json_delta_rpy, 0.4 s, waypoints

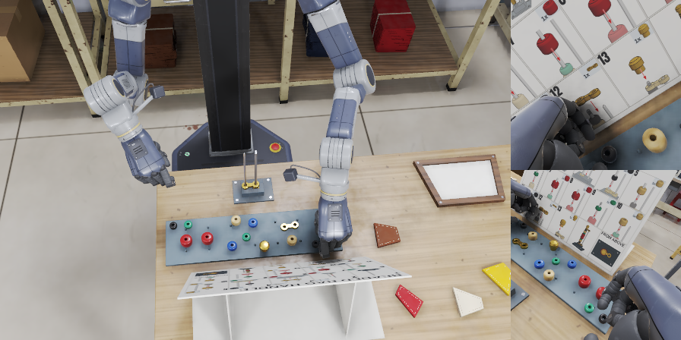R 456 -152 134, -9 34 -94, 96 26 1, 17, tips 17 24 107, 17 70 108, 6 43 74, -10 40 66, -21 39 59. L 615 191 29, 0 -9 -100, -100 0 0, 15, tips 17 -25 107, 17 -68 108, 6 -43 75, -10 -40 66, -21 -40 59. Base. Camera 1102 -10 1101, -55 5 -83, 9 100 0

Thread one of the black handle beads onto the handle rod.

{"right": {"position": {"x": 0.0, "y": 0.0, "z": -0.5}, "rotation": {"roll": 0.3, "pitch": 0.3, "yaw": -0.3}, "thumb": {"thumb_x": 0.3, "thumb_y": -0.7, "thumb_z": 0.0}, "index": {"index_x": -0.1, "index_y": -0.1, "index_z": 0.4}, "middle": {"middle_x": 0.0, "middle_y": 0.0, "middle_z": 0.1}, "ring": {"ring_x": -0.1, "ring_y": -0.1, "ring_z": 0.0}, "little": {"little_x": 0.4, "little_y": 0.1, "little_z": 0.0}}, "left": {"position": {"x": -0.5, "y": -6.0, "z": -20.0}, "grip": 0.15, "thumb": {"thumb_x": 0.0, "thumb_y": 0.2, "thumb_z": 0.1}, "middle": {"middle_x": 0.0, "middle_y": 0.1, "middle_z": 0.0}, "ring": {"ring_x": -0.1, "ring_y": -0.3, "ring_z": -0.9}, "little": {"little_x": -0.7, "little_y": -0.1, "little_z": -0.6}}, "base": {"forward": -0.3, "left": 0.0, "turn_left": 0.0}}
